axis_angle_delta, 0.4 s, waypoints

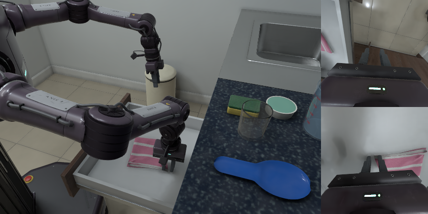R 504 -284 599, -5 3 -100, -80 60 6, 20. L 638 115 702, 6 -16 -99, 62 78 -9, 31. Camera 250 -787 1348, 32 71 -63, 91 -42 -1

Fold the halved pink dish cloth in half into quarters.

right position: 0.1 0.0 -0.4; rotation: -0.27 -0.12 0.95 0.9; gripper: 1.4
left position: 0.0 0.0 0.0; rotation: -0.82 -0.21 0.54 0.4
